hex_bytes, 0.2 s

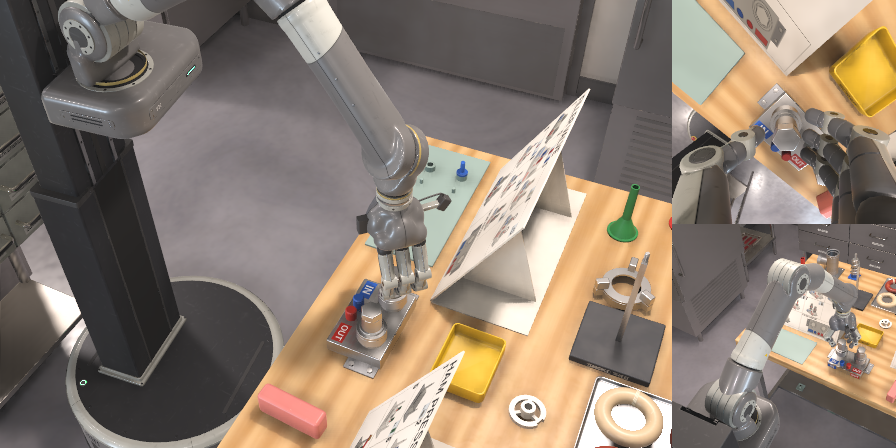R 61 1089 976, 0 100 0, 29 0 -96, 50, tips 0 -38 176, 30 36 178, 0 36 178, -30 36 178. Camera 1206, -3 70 71, 100 4 0

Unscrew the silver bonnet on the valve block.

7FD80080B802802D7CAB0800800800800800800800800800800800800
